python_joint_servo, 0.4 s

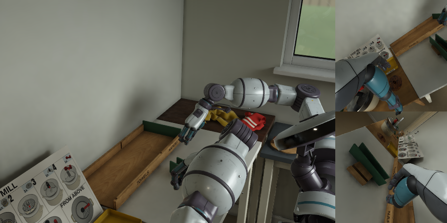R joints -20 107 67 110 117 -56 -55, 710 -329 973, 34 -6 -94, 19 98 1, 17, tips 21 39 153, 30 76 154, 6 77 154. L joints 146 59 -62 144 95 -105 84, 471 164 1089, -1 0 -100, -100 0 1, 119, tips 21 14 152, 30 -130 154, 6 -130 154. Torso joints 257. Base. Camera 141 1116 1803, 39 -83 -41, -90 -43 1
right.servo_j([-0.348, 1.864, 1.167, 1.921, 2.042, -0.969, -0.955])
right.gripper.move(0.017)
right.move_thumb(0.021, 0.039, 0.153)
right.move_index(0.030, 0.076, 0.154)
right.move_middle(0.006, 0.077, 0.154)
left.servo_j([2.555, 1.027, -1.084, 2.511, 1.658, -1.828, 1.458])
left.gripper.move(0.119)
left.move_thumb(0.021, 0.014, 0.152)
left.move_index(0.030, -0.130, 0.154)
left.move_middle(0.006, -0.130, 0.154)
torso.move(0.257)
base.move(0.000, 0.000, 0.000)

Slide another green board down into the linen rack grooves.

right.servo_j([-0.265, 1.850, 1.126, 2.174, 1.829, -0.908, -0.562])
right.move_index(0.030, 0.077, 0.154)
right.move_middle(0.006, 0.076, 0.154)
left.servo_j([2.553, 1.027, -1.085, 2.513, 1.656, -1.827, 1.459])
